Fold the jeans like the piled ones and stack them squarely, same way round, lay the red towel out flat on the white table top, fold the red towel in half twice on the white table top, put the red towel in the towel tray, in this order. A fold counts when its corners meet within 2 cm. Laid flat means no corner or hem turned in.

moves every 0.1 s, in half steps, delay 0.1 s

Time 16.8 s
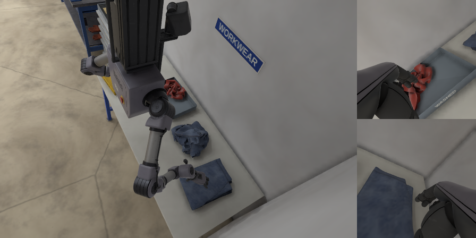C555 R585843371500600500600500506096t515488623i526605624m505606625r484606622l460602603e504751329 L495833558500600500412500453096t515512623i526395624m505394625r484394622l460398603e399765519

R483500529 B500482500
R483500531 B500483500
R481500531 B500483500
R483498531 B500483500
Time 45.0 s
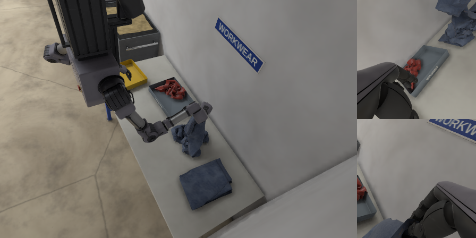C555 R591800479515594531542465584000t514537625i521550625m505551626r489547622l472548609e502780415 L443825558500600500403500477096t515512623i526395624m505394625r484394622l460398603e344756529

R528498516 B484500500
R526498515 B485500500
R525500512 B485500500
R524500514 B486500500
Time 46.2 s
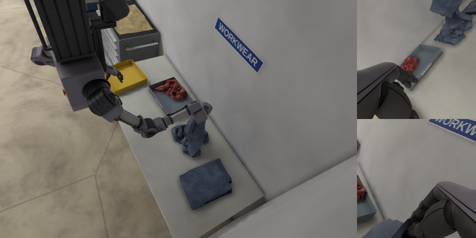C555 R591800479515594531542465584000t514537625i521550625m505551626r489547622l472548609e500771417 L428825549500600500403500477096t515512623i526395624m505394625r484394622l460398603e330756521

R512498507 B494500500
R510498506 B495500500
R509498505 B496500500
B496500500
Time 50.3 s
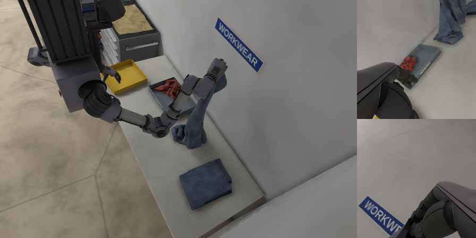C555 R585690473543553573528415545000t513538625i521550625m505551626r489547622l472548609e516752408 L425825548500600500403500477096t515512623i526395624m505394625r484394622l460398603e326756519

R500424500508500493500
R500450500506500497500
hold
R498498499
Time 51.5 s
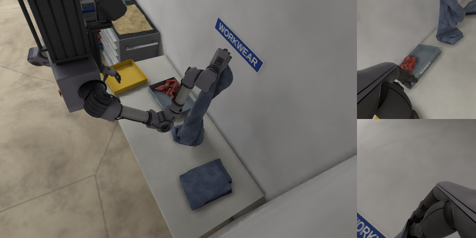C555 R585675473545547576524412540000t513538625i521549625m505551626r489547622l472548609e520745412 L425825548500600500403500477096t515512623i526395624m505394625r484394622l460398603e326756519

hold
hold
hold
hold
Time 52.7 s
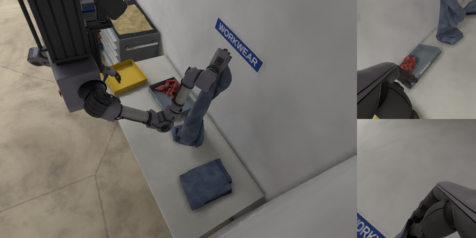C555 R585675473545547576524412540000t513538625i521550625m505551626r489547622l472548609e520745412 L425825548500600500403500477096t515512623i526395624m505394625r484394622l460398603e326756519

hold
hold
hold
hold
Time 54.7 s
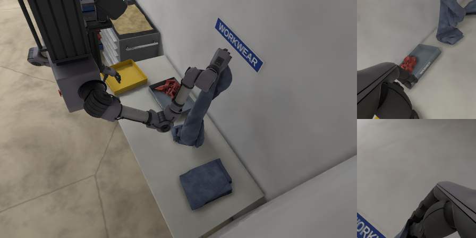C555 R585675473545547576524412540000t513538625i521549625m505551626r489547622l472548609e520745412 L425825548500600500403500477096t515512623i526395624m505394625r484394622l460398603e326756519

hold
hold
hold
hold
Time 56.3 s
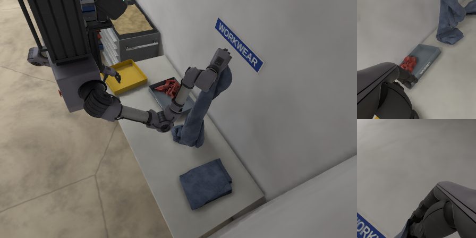C555 R585675473545547576524412540000t513538625i521549625m505551626r489547622l472548609e520745412 L425825548500600500403500477096t515512623i526395624m505394625r484394622l460398603e326756519

hold
hold
hold
hold
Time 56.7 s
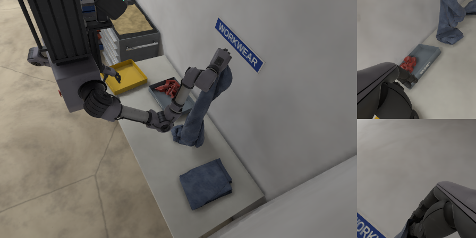C555 R585675473545547576524412540000t513538625i521549625m505551626r489547622l472548609e520745412 L425825548500600500403500477096t515512623i526395624m505394625r484394622l460398603e326756519

hold
hold
hold
hold
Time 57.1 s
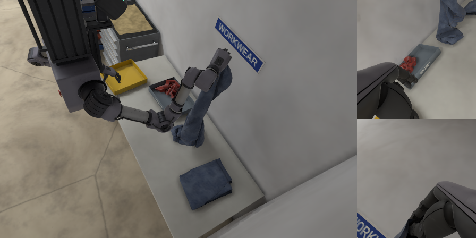C555 R585675473545547576524412540000t513538625i521549625m505551626r489547622l472548609e520745412 L425825548500600500403500477096t515512623i526395624m505394625r484394622l460398603e326756519

hold
hold
hold
hold
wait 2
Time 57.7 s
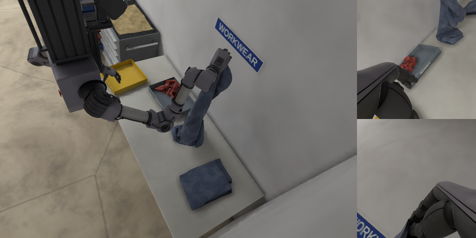C555 R585675473545547576524412540000t513538625i521549625m505551626r489547622l472548609e520745412 L425825548500600500403500477096t515512623i526395624m505394625r484394622l460398603e326756519

hold
hold
hold
hold
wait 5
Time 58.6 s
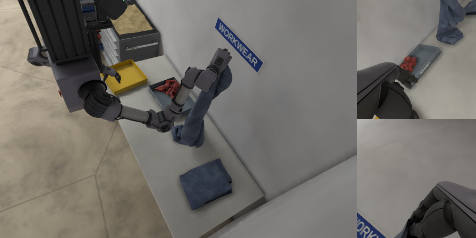C555 R585675473545547576524412540000t513538625i521549625m505551626r489547622l472548609e520745412 L425825548500600500403500477096t515512623i526395624m505394625r484394622l460398603e326756519

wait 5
R500498502
R499498504 B500498500
R497496508 B500496500
R495496507 B500494500
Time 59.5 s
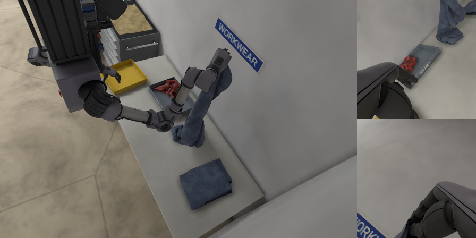C555 R585675473545547576525412540000t513538625i521549625m505551626r489547622l472548609e520745412 L425825547500600500403500477096t515512623i526395624m505394625r484394622l460398603e326756519

R492496511 B500493500
R492498513 B500492500
R491498517 B500491500
R491498519 B500489500
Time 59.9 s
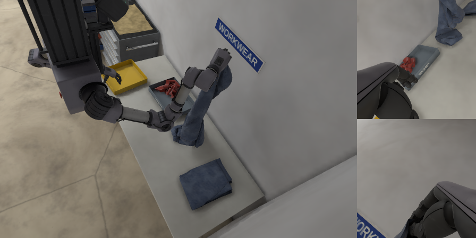C555 R585675473545547576525412540000t513538625i521549625m505551626r489547622l472548609e521745413 L426825545500600500403500477096t515512623i526395624m505394625r484394622l460398603e328756516

R489498520 B500488500
R486496522 B500487500
R484496524 B500486500
R486496524 B500485500
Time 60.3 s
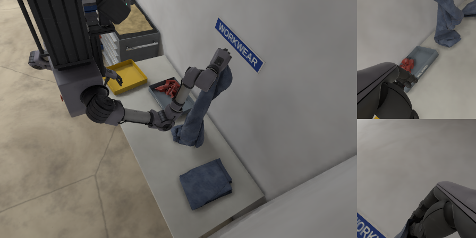C555 R585675473545547576525412540000t513538625i521549625m505550626r489547622l472548609e521746415 L429825539500600500403500477096t515512623i526395624m505394625r484394622l460398603e331756511

R485496528 B500485500
R483498528 B500484500
R483498528 B500484501
R483498530 B500483501
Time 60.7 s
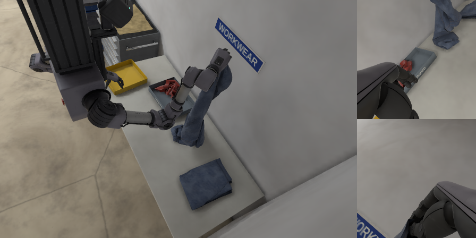C555 R585675473545547576524412540000t513538625i521549625m505550626r489547622l472548609e522746416 L432825535500600500403500477096t515512623i526395624m505394625r484394622l460398603e333756506

R483496530 B500483500
R483498532 B500482500
R483498530 B500482500
R483498530 B500483500
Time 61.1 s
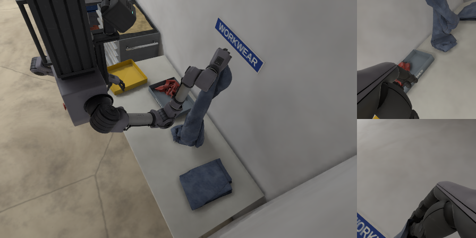C555 R585675474545547576524412540000t513537625i521549625m505550626r489547622l472548609e521746418 L435825528500600500403500477096t515512623i526395624m505394625r484394622l460398603e336756500

R483496528 B500483500
R485496528 B500484500
R485498528 B500484500
R486498526 B500485500
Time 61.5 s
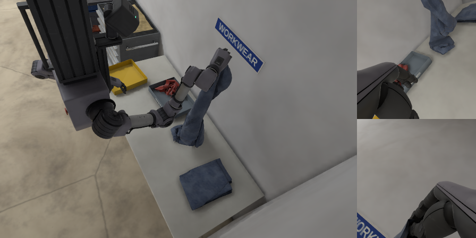C555 R585675474545547576524412540000t513537625i521549625m505550626r489547622l472548609e520745420 L439825522500600500403500477096t515512623i526395624m505394625r484394622l460398603e340756494

R486498524 B500486500
R486498522 B500487500
R487498520 B500488500
R489498518 B500489500
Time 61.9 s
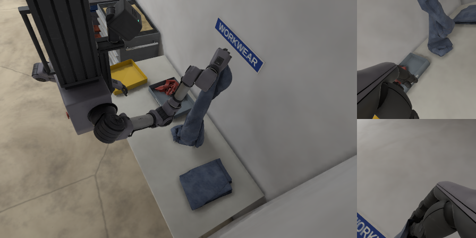C555 R585675473545547576524412540000t513537625i521549625m505550626r489547622l472548609e519744420 L441825517500600500403500477096t515512623i526395624m505394625r484394622l460398603e343756488

R491496517 B500490500
R492496515 B500491500
R494496511 B500493500
R494498509 B500495500
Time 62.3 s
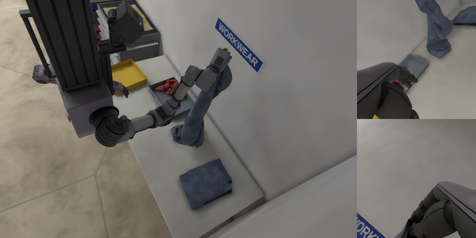C555 R585675473545547576524412540000t513537625i521549625m505550626r489547622l472548609e518744420 L443825513500600500403500477096t515512623i526395624m505394625r484394622l460398603e345756485

R497498506 B500496500
R497498504
hold
hold
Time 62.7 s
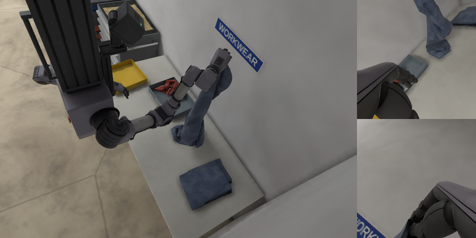C555 R585675473545547576524412540000t513537625i521549625m505550626r489547622l472548609e518743420 L444825512500600500403500477096t515512623i526395624m505394625r484394622l460398603e346756483

hold
hold
L524514488501506496500
L547530473500510490500
L560538465500512488500
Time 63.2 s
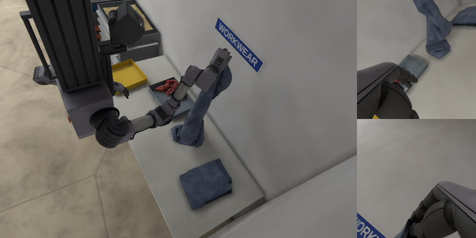C555 R585675474545547576525412540000t513537625i521549625m505550626r489547622l472548609e518743420 L445826512501600501402501478096t515512623i526395624m505394625r484394622l460398603e347759480

L560536469500512488500
L560536469500514488500
L560534467500514486500
L558534469500512488500
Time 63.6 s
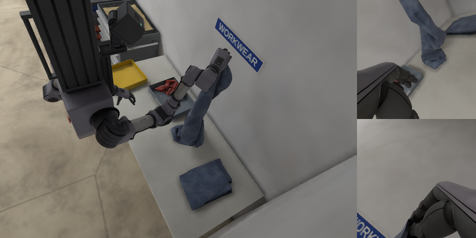C555 R585675473545547576524412540000t513537625i521549625m505550626r489547622l472548609e518743420 L460835503511599500401510489096t515512623i526395624m505394625r484394622l460398603e364775461

L557534471500512488500
L557534471500512488500
L557534471500512488500
L560536467500512488500
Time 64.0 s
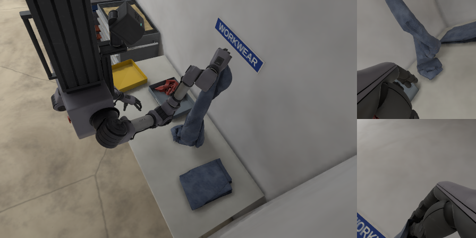C555 R585675473545547576524412540000t513537625i521549625m505550626r489547622l472548609e518743420 L470841498518598499402518496096t515512623i526395624m505394625r484394622l460398603e373780455

L560536467500514488500
L556536469500514488500
L557534471500512488500
L557536471500512488500
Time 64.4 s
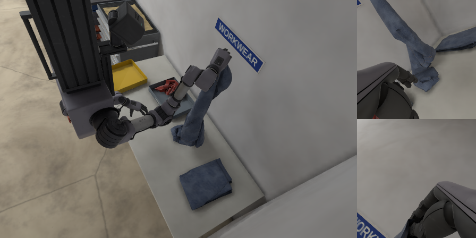C555 R585675473545547576524412540000t513537625i521549625m505550626r489547622l472548609e518743420 L483849490526596497404527506096t515512623i526395624m505394625r484394622l460398603e385784451

L559536471500512488500
L557534471500512488500
L558534467500514488500
L558534469500514488500
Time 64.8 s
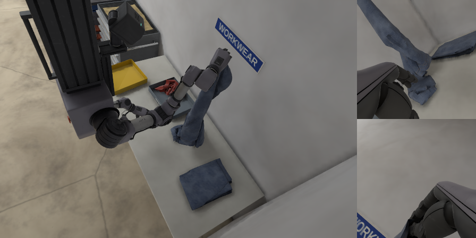C555 R585675473545547576524412540000t513537625i521549625m505550626r489547622l472548609e518743420 L495856484534594494407535514096t515512623i526395624m505394625r484394622l460398603e396787451

L553532472500512488500
L535518481499506492500
hold
hold
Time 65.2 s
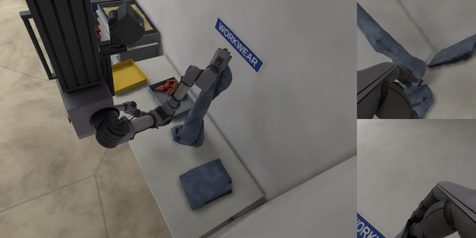C555 R585675473545547576524412540000t513537625i521549625m505550626r489547622l472548609e518743420 L506862478541591491412542522096t515512623i526395624m505394625r484394622l460398603e406789453

hold
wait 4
E507506
E529524
E556548
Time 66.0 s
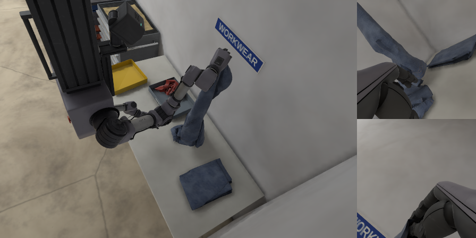C555 R585675473545547576524412540000t513537625i521549625m505550626r489547622l472548609e518743420 L506862478541591491412542521096t515512623i526395624m505394625r484394622l460398603e406789453

E575564
E572562
E550543
hold
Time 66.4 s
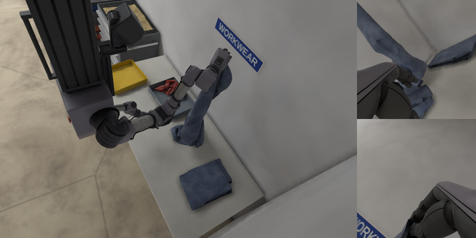C555 R585675473545547576524412540000t513537625i521549625m505550626r489547622l472548609e518743420 L506862478541591491412542521096t515512623i526395624m505394625r484394622l460398603e406789453

hold
hold
hold
hold
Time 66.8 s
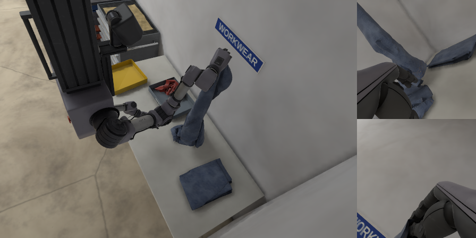C555 R585675473545547576524412540000t513537625i521549625m505550626r489547622l472548609e518743420 L506862478541591491412542521096t515512623i526395624m505394625r484394622l460398603e406789453

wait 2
R501498498
B500501500
R502498497 B500502500
R503496495 B500503500
R504496493 B500504500
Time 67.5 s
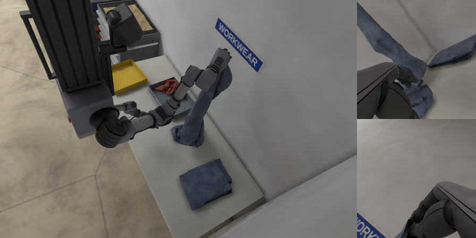C555 R585675473545547576524412540000t513537625i521549625m505550626r489547622l472548609e518744420 L505862478541591491412542521096t515512623i526395624m505394625r484394622l460398603e406789453

R504496493 B500504500
R505498491 B500505500
R506498490 B500505500
R506498490 B500506500
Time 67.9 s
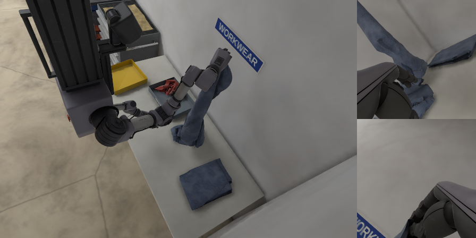C555 R585675473545547576524412540000t513537625i521549625m505550626r489547622l472548609e518744420 L505862480541591491412542521096t515512623i526395624m505394625r484394622l460398603e405789455

R507498488 B500507500
R508498486 B500508500
R509498484 B500508500
R510498483 B500509500
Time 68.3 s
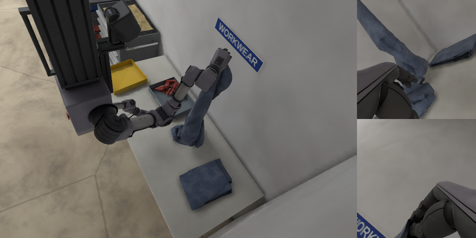C555 R585675473545547576524412540000t513537625i521549625m505550626r489547622l472548609e519744420 L503862482541591491412542521096t515512623i526395624m505394625r484394622l460398603e403789457

R507496483 B500510500
R509496480 B500511500
R511496481 B500511500
R512498479 B500511500
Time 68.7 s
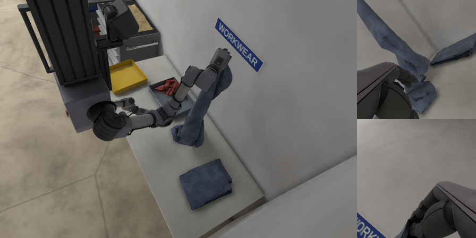C555 R585675473545547576524412540000t513538625i521549625m505550626r489547622l472548609e520745420 L501862486541591491412542521096t515512623i526395624m505394625r484394622l460398603e401789461

R512498479 B500512500
R513498477 B500513500
R513498477 B500513500
R514498476 B500514500
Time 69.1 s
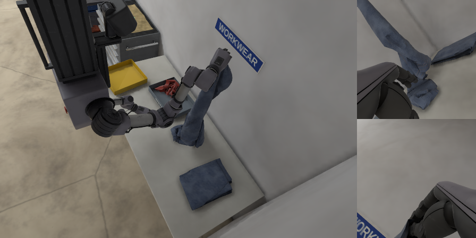C555 R585675473545547576524412540000t513538625i521549625m505550626r489547622l472548609e521745419 L499862491541591491412542521096t515512623i526395624m505394625r484394622l460398603e399789465

R514498476 B500514500
R515496474 B500515500
R515496474 B500515500
R516498472 B500516500
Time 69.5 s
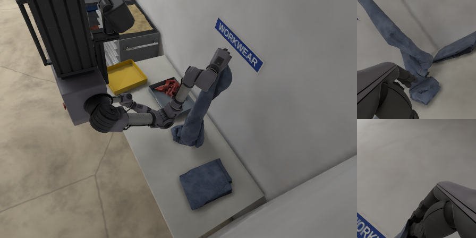C555 R585675473545547576524412540000t513538625i521549625m505550626r489547622l472548609e521746418 L496862496541591491412542521096t515512623i526395624m505394625r484394622l460398603e396789471

R516498472 B500516500
R517498470 B500516500
R517496470 B500517500
R517498470 B500517500
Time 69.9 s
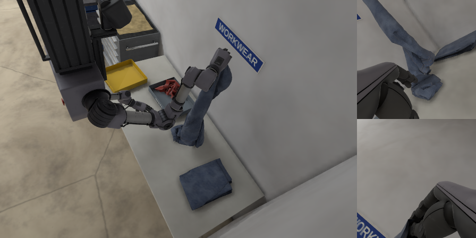C555 R585675473545547576524412540000t513538625i521549625m505550626r489547622l472548609e522746416 L493862502541591491412542521096t515512623i526395624m505394625r484394622l460398603e393789476

R517498470 B500517500
R518498469 B500518500
R518496469 B500518500
R518498469 B500518500
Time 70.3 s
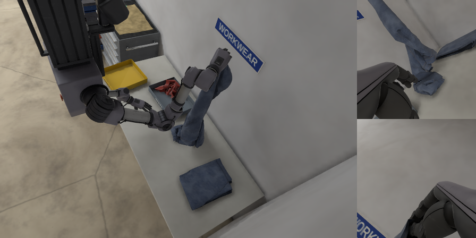C555 R585675474545547576524412540000t513538625i521549625m505550626r489547622l472548609e521745414 L489862508541591491412542521096t515512623i526395624m505394625r484394622l460398603e390789483

R518498469 B500518500
R518498469 B500518500
R518498469 B500518500
R519498467 B500518500
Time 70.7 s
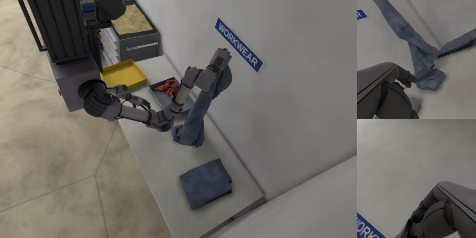C555 R585675474545547576524412540000t513538625i521549625m505550626r489547622l472548609e520744412 L485862515541591491412542521096t515512623i526395624m505394625r484394622l460398603e386789489

R519498467 B500519500
R518498469 B500518500
R518496469 B500518500
R516496468 B500518500
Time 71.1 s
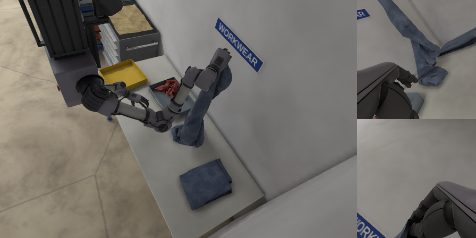C555 R585675474545547576524412540000t513538625i521549625m505550626r489547622l472548609e518743411 L482862522541591491412542521096t515512623i526395624m505394625r484394622l460398603e382789496

R516498468 B500518500
R518498469 B500518500
R518498469 B500518500
R517496470 L502500501 B500518500
